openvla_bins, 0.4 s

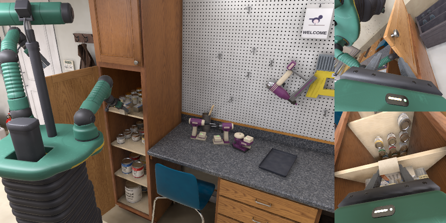R -361 -11 2068, 38 39 84, -86 -18 48, 55. L -820 -314 1676, 58 72 37, -9 -39 91, 57. Base. Camera 1989, -2 -92 -39

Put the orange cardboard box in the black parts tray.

126 129 123 128 128 128 116 129 128 128 128 128 128 133 128 128 128
